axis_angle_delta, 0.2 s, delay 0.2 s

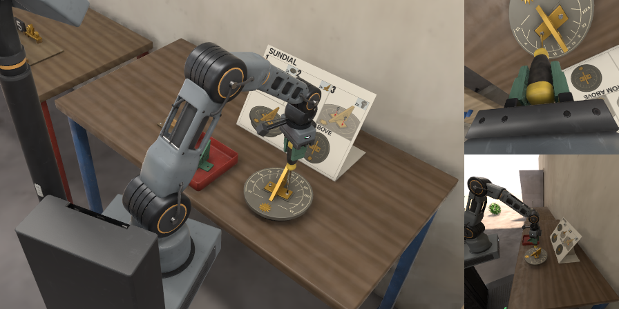R 464 -197 1059, 0 0 -100, 66 75 0, 29. Base. Camera -570 -413 1982, 69 27 -67, 39 -92 3

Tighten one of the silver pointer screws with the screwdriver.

position: -0.1 -0.1 -0.6; rotation: 0.01 0.00 -1.00 34.3; gripper: 0.0
base: 0.0 0.0 0.0
